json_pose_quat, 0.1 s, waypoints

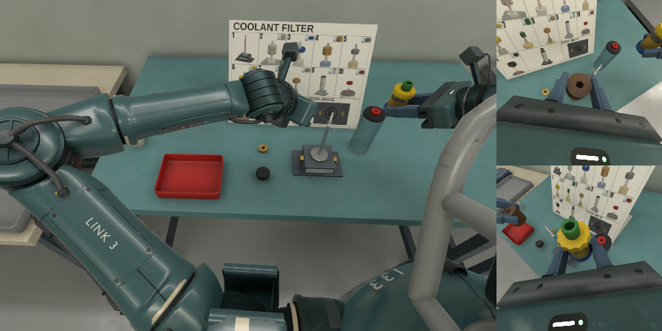R 520 -90 1083, 57 60 -56, 72 -69 0, 43. L 499 120 1085, 63 -44 -64, -57 -82 0, 41. Base. Camera 34 207 1483, 60 4 -80, 6 -100 0
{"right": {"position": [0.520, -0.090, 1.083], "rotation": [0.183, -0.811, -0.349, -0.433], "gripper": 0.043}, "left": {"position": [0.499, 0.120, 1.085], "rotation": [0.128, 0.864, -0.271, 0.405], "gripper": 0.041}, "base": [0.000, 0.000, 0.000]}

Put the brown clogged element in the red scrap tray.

{"right": {"position": [0.519, -0.090, 1.083], "rotation": [0.182, -0.813, -0.344, -0.433], "gripper": 0.034}, "left": {"position": [0.492, 0.148, 1.075], "rotation": [0.134, 0.859, -0.288, 0.401], "gripper": 0.032}}
